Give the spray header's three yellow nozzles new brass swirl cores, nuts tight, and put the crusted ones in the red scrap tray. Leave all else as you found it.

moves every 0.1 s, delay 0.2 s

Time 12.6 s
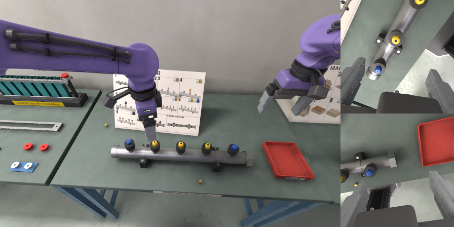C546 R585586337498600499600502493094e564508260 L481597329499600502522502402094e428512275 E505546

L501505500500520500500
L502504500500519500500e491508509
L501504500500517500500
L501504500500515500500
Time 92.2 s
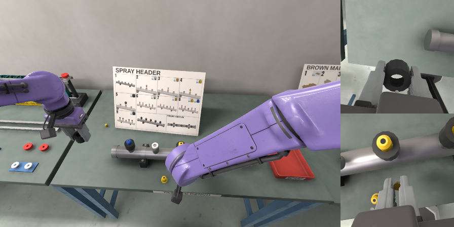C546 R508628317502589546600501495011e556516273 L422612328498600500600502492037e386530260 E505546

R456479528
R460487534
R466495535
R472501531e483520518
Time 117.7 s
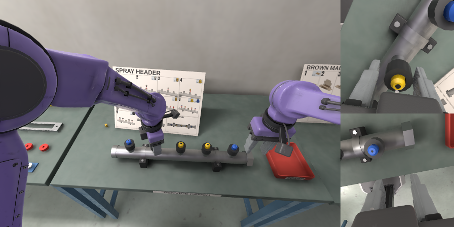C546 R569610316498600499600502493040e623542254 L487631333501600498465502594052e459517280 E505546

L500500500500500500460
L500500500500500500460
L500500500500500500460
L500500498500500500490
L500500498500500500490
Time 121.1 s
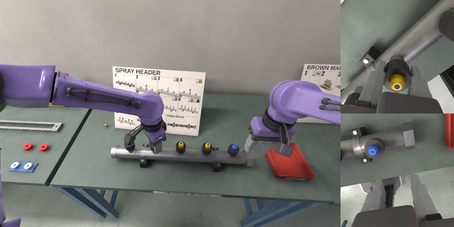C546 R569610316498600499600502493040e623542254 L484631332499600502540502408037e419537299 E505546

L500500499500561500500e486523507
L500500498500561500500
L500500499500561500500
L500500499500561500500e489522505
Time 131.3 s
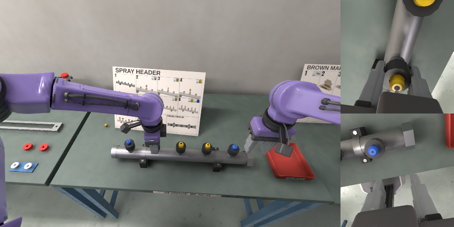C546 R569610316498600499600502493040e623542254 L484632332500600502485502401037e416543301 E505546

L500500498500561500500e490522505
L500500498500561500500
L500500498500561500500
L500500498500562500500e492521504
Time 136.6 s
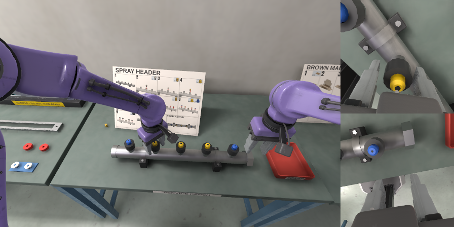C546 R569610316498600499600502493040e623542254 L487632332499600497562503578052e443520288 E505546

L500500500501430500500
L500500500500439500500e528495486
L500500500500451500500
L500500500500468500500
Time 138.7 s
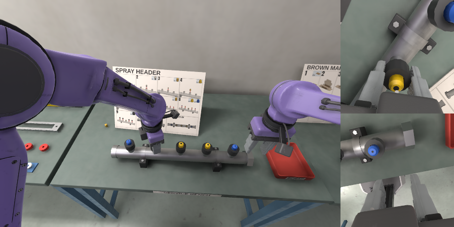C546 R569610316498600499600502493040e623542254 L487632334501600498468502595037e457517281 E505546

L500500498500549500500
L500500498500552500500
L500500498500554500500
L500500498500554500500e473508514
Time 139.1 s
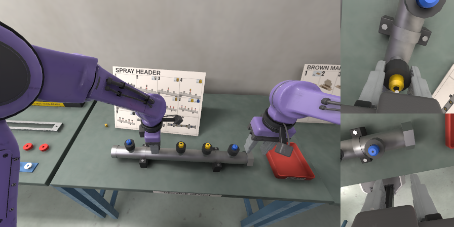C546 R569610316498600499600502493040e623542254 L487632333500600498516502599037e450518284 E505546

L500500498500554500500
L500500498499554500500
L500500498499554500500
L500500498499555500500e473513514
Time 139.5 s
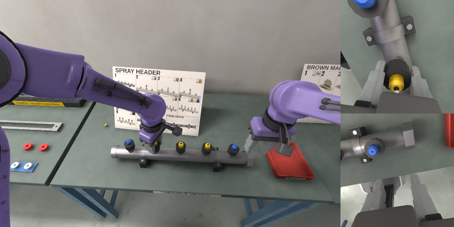C546 R569610316498600499600502493040e623542254 L487632332499600498561502579037e442520288 E505546

L500500498499555500500
L500500498499553500500
L500500498500546500500e478515511
L500500498500537500500
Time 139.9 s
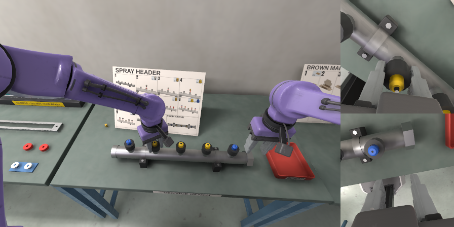C546 R569610316498600499600502493040e623542254 L486632331498600499596502526037e435524292 E505546

L500500498500524500500
hold
hold
hold
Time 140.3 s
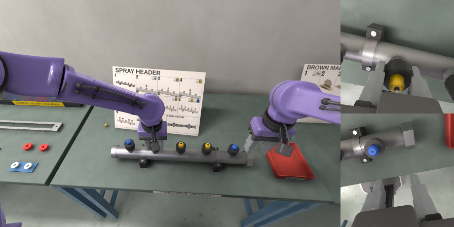C546 R569610316498600499600502493040e623542254 L486632331498600500600502496037e430527294 E505546

hold
hold
L500500498500509500500
L500500498500518500500
L500500498500525500500
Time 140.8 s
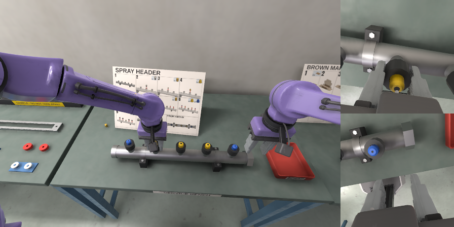C546 R569610316498600499600502493040e623542254 L486632331498600500600502493037e430527294 E505546

L500500498500527500500
L500500498500528500500e489511506
L500500498500527501500
L500500498500520501500
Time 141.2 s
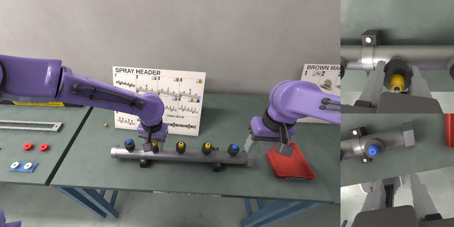C546 R569610316498600499600502493040e623542254 L485632331498600501594502466037e427529296 E505546

hold
hold
hold
hold
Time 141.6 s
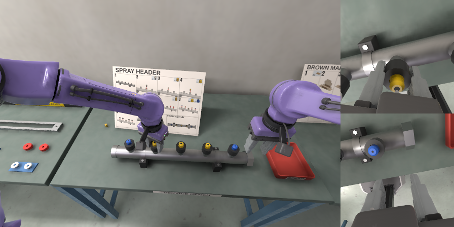C546 R569610316498600499600502493040e623542254 L485632331498600501587502451037e425531296 E505546

L500500498500509500500
L500500498500518500500
L500500498500525501500
L500500498500527501500e490511506
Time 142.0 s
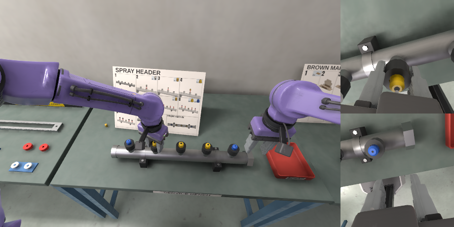C546 R569610316498600499600502493040e623542254 L485632331498600501585502448037e424532297 E505546

L500500498500528501500
L500500498500527500500
L500500498500521500500
hold
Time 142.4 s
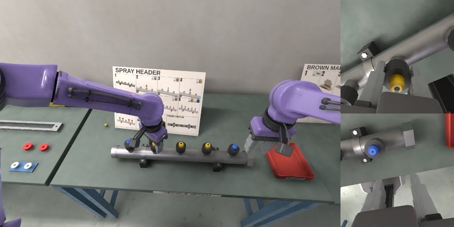C546 R569610316498600499600502493040e623542254 L484632331498600501568502427037e421535298 E505546

hold
hold
hold
hold
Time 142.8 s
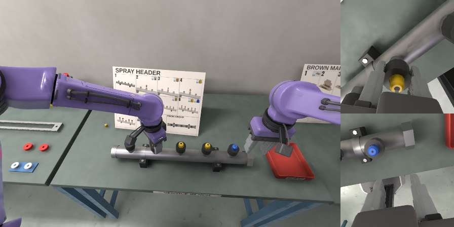C546 R569610316498600499600502493040e623542254 L484632331499600502558502419037e421536299 E505546

L500500498500506500500
L500500498500509500500
L500500498500512501500
L500500498500512501500
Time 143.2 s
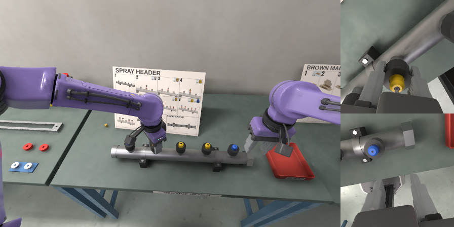C546 R569610316498600499600502493040e623542254 L484632331499600502556502417037e420536299 E505546

L500500498500510500500
L500500499500507500500
hold
L501500499
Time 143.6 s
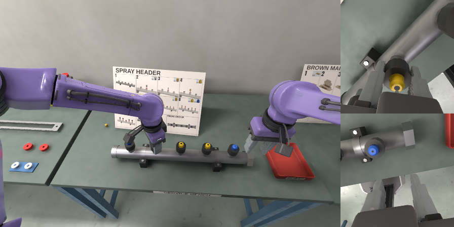C546 R569610316498600499600502493040e623542254 L484632332499600502548502412037e420537299 E505546

hold
hold
L501500499500505500500
L501500499500508500500
L501500499500511500500
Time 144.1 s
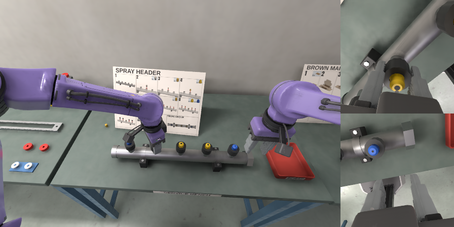C546 R569610316498600499600502493040e623542254 L484632332499600502546502411037e420537299 E505546

L501500499500512500500
L501500499500510500500
hold
hold
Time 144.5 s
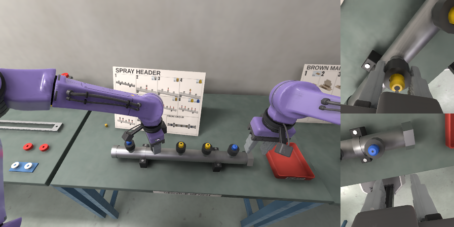C546 R569610316498600499600502493040e623542254 L484632332499600502538503408037e419538299 E505546

hold
hold
L501500499500501500517
hold
hold
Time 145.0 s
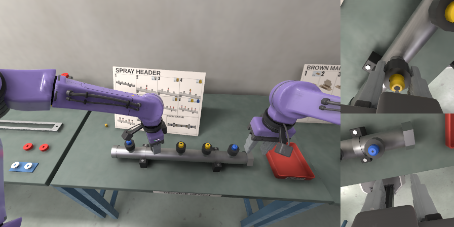C546 R569610316498600499600502493040e623542254 L484632332499600502536503407037e419538300 E505546

L500500499500501500500
hold
L499500500
hold
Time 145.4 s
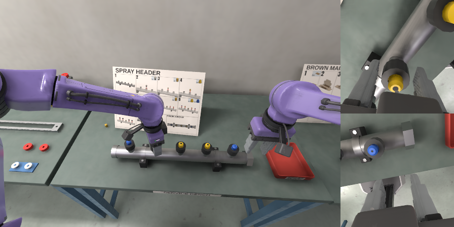C546 R569610316498600499600502493040e623542254 L484632332499600502535503406054e419538300 E505546

hold
hold
L500498500500508500500
L500495500500516500500e494506501
L500492500500525500500
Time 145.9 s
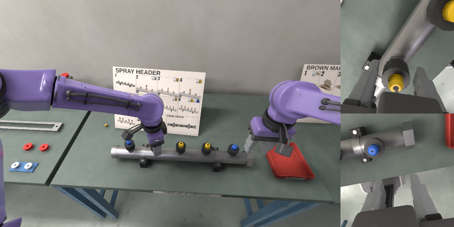C546 R569610316498600499600502493040e623542254 L484632332499600502534503406054e419538300 E505546

L500489500500530500500
L500486500500534500500
L500484500500537500500e489508500
L500481499500541500500
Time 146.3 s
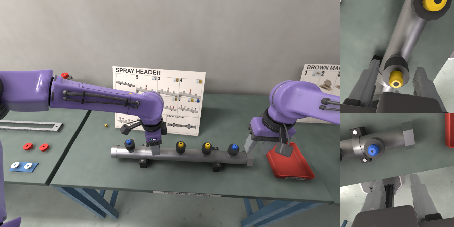C546 R569610316498600499600502493040e623542254 L484629332500600502505503400054e416540300 E505546

L500479500500544500500
L500477500500546500500e490508500
L501476500500548500500
L505477499500550500500
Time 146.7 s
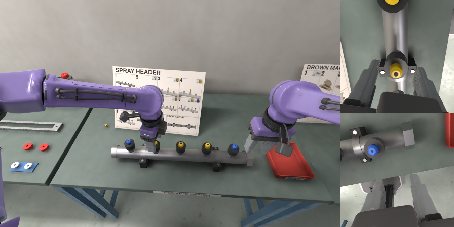C546 R569610316498600499600502493040e623542254 L484623333501600502461503408054e413542300 E505546

L509478499500551500500e500508504
L516483499500552500500
L521488499500553500500
L525494500500554500500e516515514
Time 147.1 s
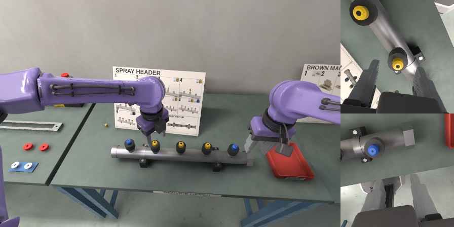C546 R569610316498600499600502493040e623542254 L486616334502600502419502441054e412545301 E505546

L527497499500554500500
L528499499500553500500
L528500498500553500500e521519513
L528500498500552500500
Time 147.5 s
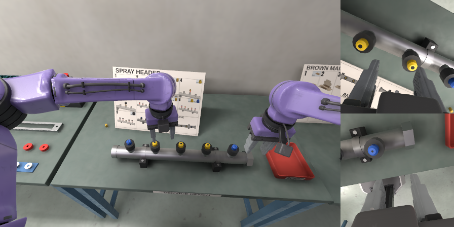C546 R569610316498600499600502493040e623542254 L496615334502600500400502502054e417549305 E505546

L527500498500551499500
L525500498500549499500e519519510
L523502498500547499500
L520505498500545500500
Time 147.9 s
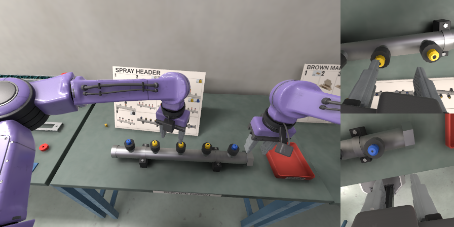C546 R569610316498600499600502493040e623542254 L505614333502600499412502548054e424554308 E505546

L517507498501543500500
L512510499501540500500e509522506
L507511499500537499500
L503511500500533499500
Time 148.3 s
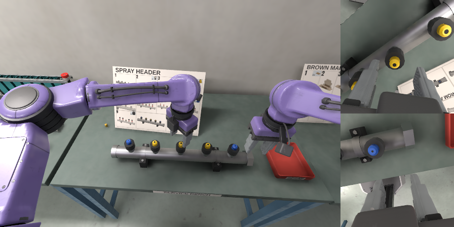C546 R569610316498600499600502493040e623542254 L511616332501600498448502585054e428560311 E505546

L501509500500528500500
L500506500500519500500
L500503500500511500500
hold
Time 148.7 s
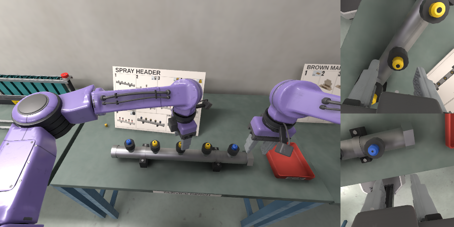C546 R569610316498600499600502493040e623542254 L512619332501600498473502596054e429565311 E505546

hold
hold
hold
L500507500
L500515500
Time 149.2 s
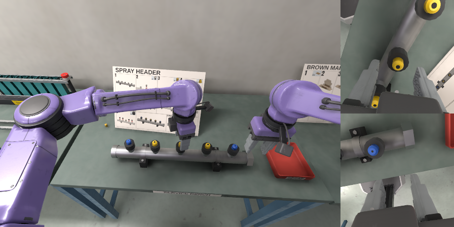C546 R569610316498600499600502493040e623542254 L512619332501600498477502597054e429566312 E505546

L500524500
L500528500e499519501
L500529499
L500526500
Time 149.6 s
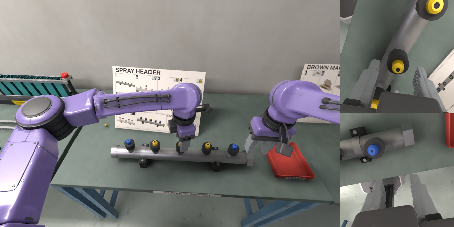C546 R569610316498600499600502493040e623542254 L512624332501600498477502597054e429569312 E505546

L500518500
hold
hold
L500501500500500500491
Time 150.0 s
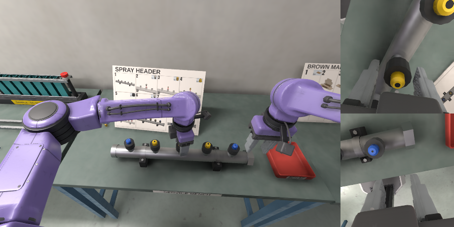C546 R569609316498600499600502493040e623542254 L512630332501600498476503597054e429572312 E505546

hold
hold
hold
hold
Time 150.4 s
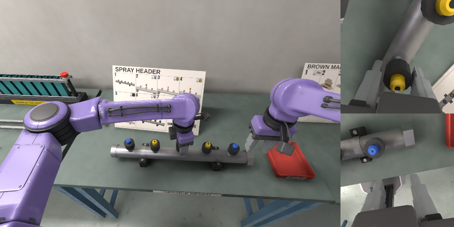C546 R569609316498600499600502493040e623542254 L512631332501600498476503597045e429572312 E505546

hold
L499500499500500500460
L499500499500500500460
L500500499500500500463
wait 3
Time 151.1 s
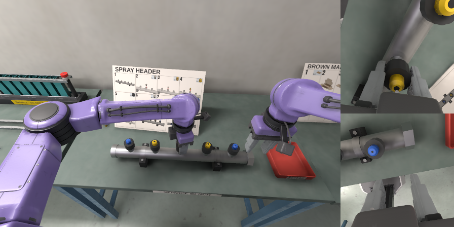C546 R569609316498600499600502493040e623542254 L512631332501600498476502597036e429572312 E505546

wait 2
L500500499500497500500
L500500499500493500500
L500500499500487500500
L500500499500481500500
L500499499500474500500
L500499499500468500500e499491499
